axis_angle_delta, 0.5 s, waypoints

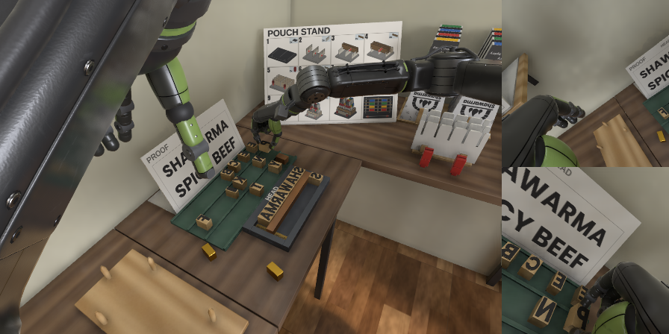R 574 -304 55, 8 0 -100, 100 -5 8, 13, tips 15 27 124, 16 67 125, 6 44 69, -9 40 61, -20 39 55. L 448 115 352, 0 0 -100, -100 0 0, 96, tips 15 12 123, 21 -106 124, 4 -106 125, -13 -107 122, -28 -104 102. Base. Camera 240 256 514, 44 -63 -64, -85 -52 -7

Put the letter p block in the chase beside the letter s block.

right position: -6.8 2.8 1.8; rotation: 0.07 0.12 0.99 1.0; gripper: 0.0; thumb: 0.2 1.8 -0.5; index: 0.2 -1.8 -0.5; middle: 0.0 0.0 -0.5; ring: 0.0 0.0 -0.3; little: 0.0 0.1 -0.3
left rotation: -1.00 0.07 0.00 0.1
base: 0.0 0.0 0.0
